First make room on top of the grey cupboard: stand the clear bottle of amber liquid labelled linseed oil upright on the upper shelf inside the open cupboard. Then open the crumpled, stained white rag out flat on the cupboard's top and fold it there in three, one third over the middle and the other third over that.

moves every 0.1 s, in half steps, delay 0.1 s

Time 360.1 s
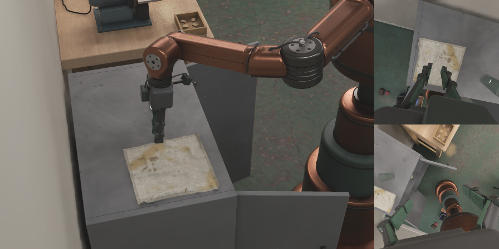C542 R543713702500600500553500585138e606665759 L473775551490600497479501598032e567701532

L485520467500498504494
L481526459500498504500
L478530456498496506500
L480536457498496506500
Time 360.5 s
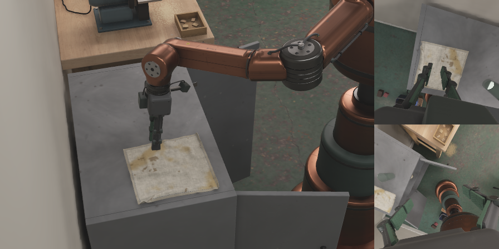C542 R543713702500600500553500585138e606665759 L470779545488599497478500598027e566704533

L483540456497496508500
L480542457497496508500
L481544459497496508500
L479546463498496506500
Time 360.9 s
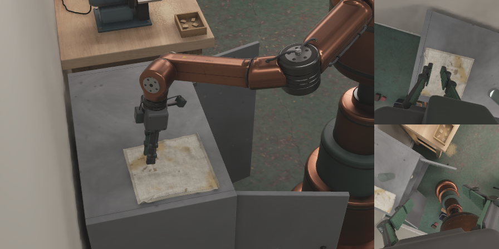C542 R543713702500600500553500585138e606665759 L466787536484599496475500597027e566709534

L480546464497496508500
L482548465497496508500
L483550468497496508500
L483552470
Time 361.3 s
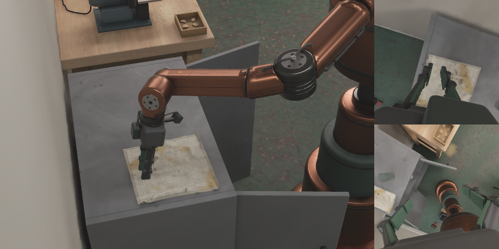C542 R543713702500600500553500585138e606665759 L463795531481598495473500596027e564715537

L483554470
L484550476
L490546479
L492534486
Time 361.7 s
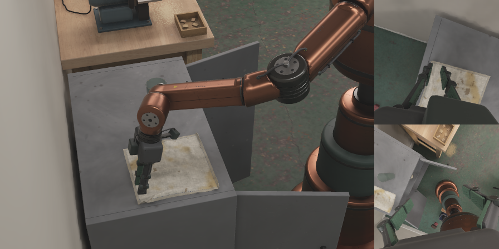C542 R543713702500600500553500585138e606665759 L460805525480598495472500596027e560722543

L496524488
L498512496
hold
hold
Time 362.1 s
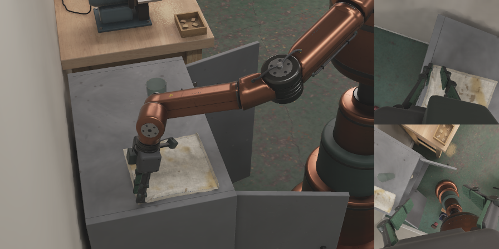C542 R543713702500600500553500585138e606665759 L459809524480598494472500596027e558724546

hold
hold
L503500499500500500496
L501504498
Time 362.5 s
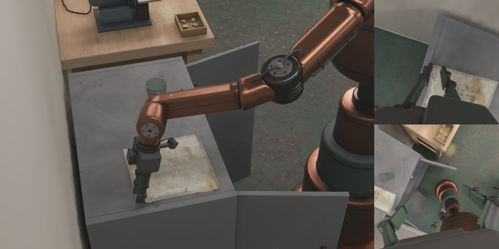C542 R543713702500600500553500585138e606665759 L459809524480598494472500596023e559724545

L501510498
L501514498
L501514498
L502514497
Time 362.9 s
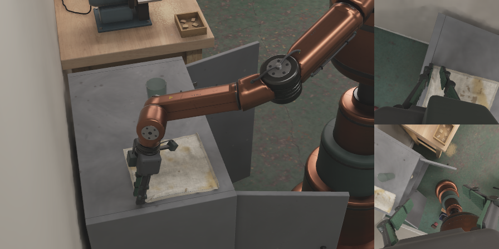C542 R543713702500600500553500585138e606665759 L459811523480598494472500596023e558725547

L502510497
L502508497
hold
L502502501500502500500
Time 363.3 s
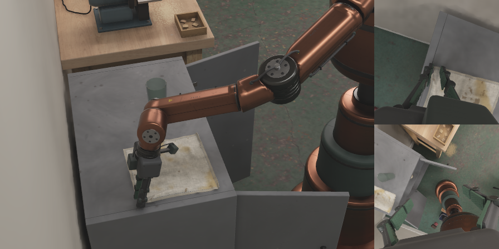C542 R543713702500600500553500585138e606665759 L459813523480598494472500596023e557726548

hold
hold
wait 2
L500502500
L500504500
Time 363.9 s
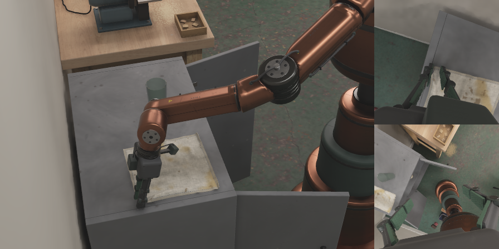C542 R543713702500600500553500585138e606665759 L459813523480598494473500596023e557726548

L499506502
L500506500
hold
hold
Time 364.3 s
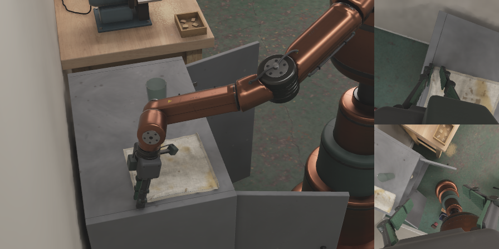C542 R543713702500600500553500585138e606665759 L459813523480598495473500596022e556726549

hold
L502504501498500499495
L501504503
L500506504499500502490
L500504507
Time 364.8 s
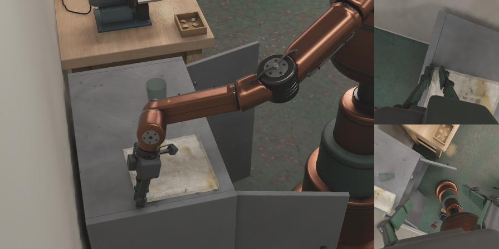C542 R543713702500600500553500585138e606665759 L459813523480598494473500596016e556726549

L500504507500500500497
L500504507
L498504506498500499497
L498504506
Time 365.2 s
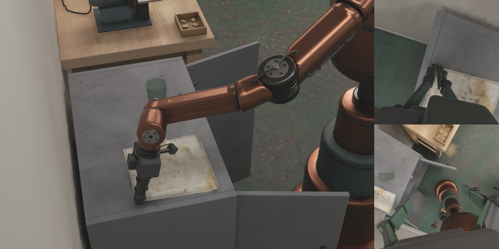C542 R543713702500600500553500585138e606665759 L459814524480598494473500596005e556727549

L500504507
L500504507
hold
hold
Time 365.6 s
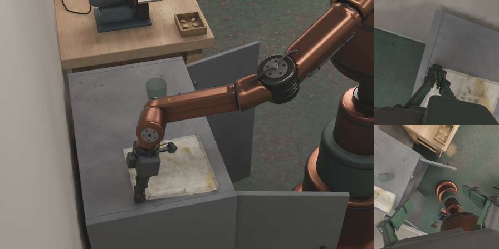C542 R543713702500600500553500585138e606665759 L458814525480598494473501596002e556727549

hold
hold
hold
L502506501
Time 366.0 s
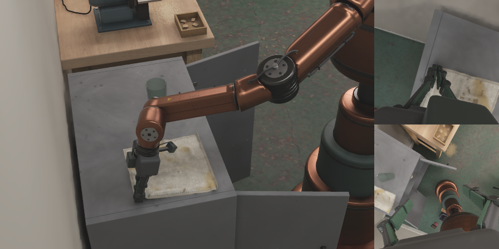C542 R543713702500600500553500585138e606665759 L458814526480598494473501596002e556727549

hold
hold
L501504498
hold
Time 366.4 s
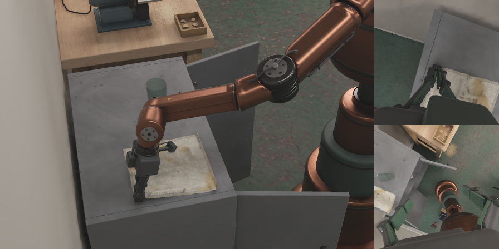C542 R543713702500600500553500585138e606665759 L458814526480598494473501596002e556727550

hold
hold
hold
hold
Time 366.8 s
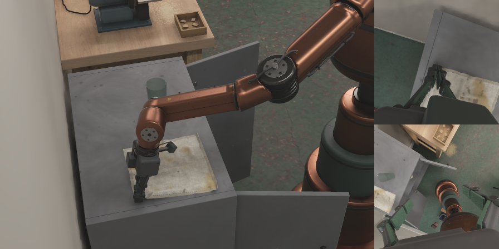C542 R543713702500600500553500585138e606665759 L458814526480598494473501596002e556727550

hold
hold
hold
hold
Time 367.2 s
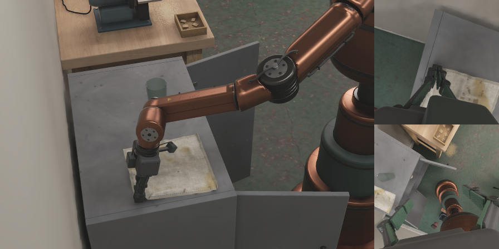C542 R543713702500600500553500585138e606665759 L458814526480598494473501596004e556727550

hold
hold
hold
hold
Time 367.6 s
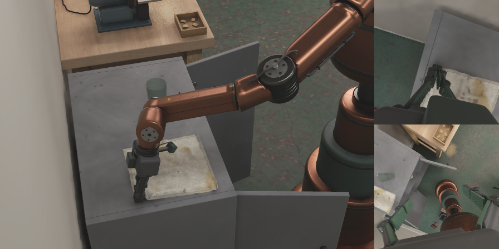C542 R543713702500600500553500585138e606665759 L458814526480598494473501596002e556727550

hold
hold
hold
hold
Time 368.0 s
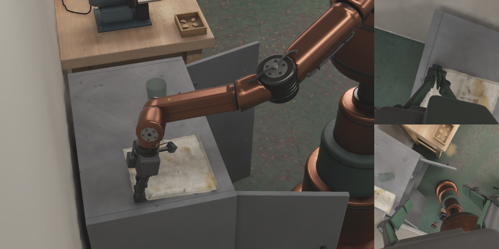C542 R543713702500600500553500585138e606665759 L458814525480598494473501596002e556727550

hold
hold
hold
hold
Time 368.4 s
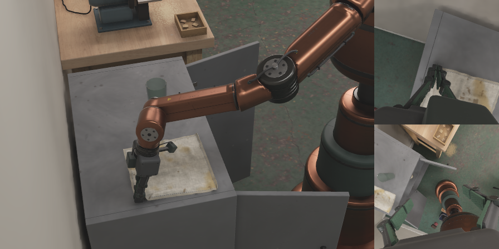C542 R543713702500600500553500585138e606665759 L458814525480598494473501596002e556727550

hold
hold
hold
hold
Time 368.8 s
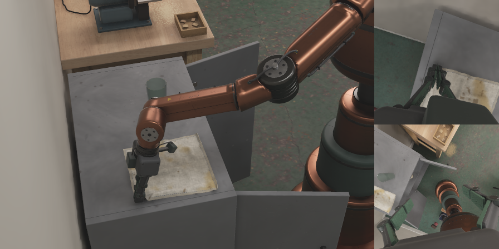C542 R543713702500600500553500585138e606665759 L458814526480598494473501596003e556727550

hold
hold
hold
hold
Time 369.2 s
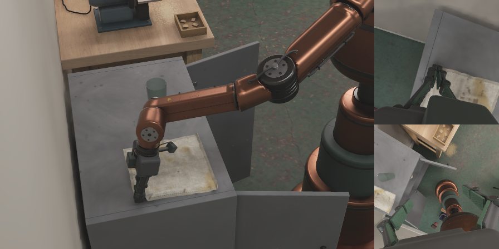C542 R543713702500600500553500585138e606665759 L458814525480598494473501596002e556727550

hold
hold
hold
hold
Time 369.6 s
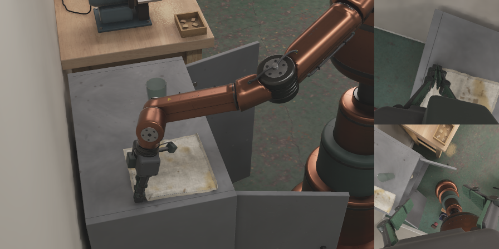C542 R543713702500600500553500585138e606665759 L458814526480598494473501596002e556727550

hold
hold
hold
hold
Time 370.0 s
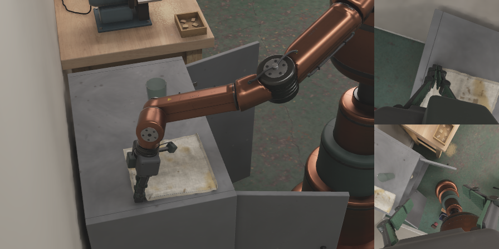C542 R543713702500600500553500585138e606665759 L458814526480598494473500596002e556727550

hold
hold
hold
hold
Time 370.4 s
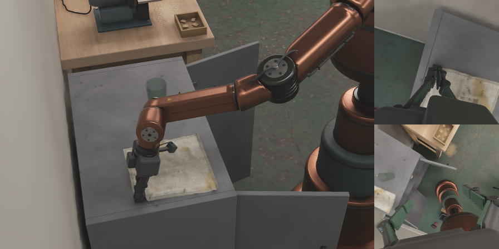C542 R543713702500600500553500585138e606665759 L458814526480598494473501596002e556727550

hold
hold
hold
hold
